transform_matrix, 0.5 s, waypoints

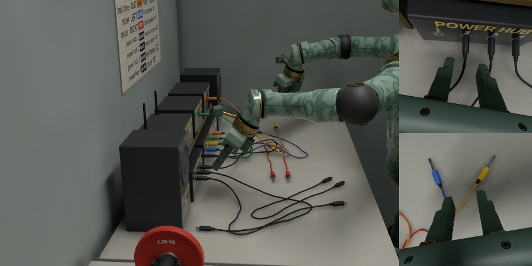R 559 -124 114, 41 -15 -90, -34 -94 0, 30. L 543 460 88, 56 9 -82, 16 -99 0, 30. Base. Camera -57 1758 622, 43 -85 -30, -90 -44 -4
right matrix: 0.846 -0.338 0.412 0.559 -0.305 -0.941 -0.145 -0.124 0.436 -0.003 -0.900 0.114; gripper: 0.030
left matrix: 0.812 0.158 0.562 0.543 0.130 -0.987 0.090 0.460 0.569 0.000 -0.822 0.088; gripper: 0.030
base: 0.000 0.000 0.000

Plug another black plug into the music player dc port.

right matrix: 0.846 -0.338 0.412 0.558 -0.305 -0.941 -0.146 -0.124 0.437 -0.002 -0.900 0.114
left matrix: 0.754 -0.449 0.479 0.477 -0.378 -0.893 -0.242 0.453 0.536 0.002 -0.844 0.101
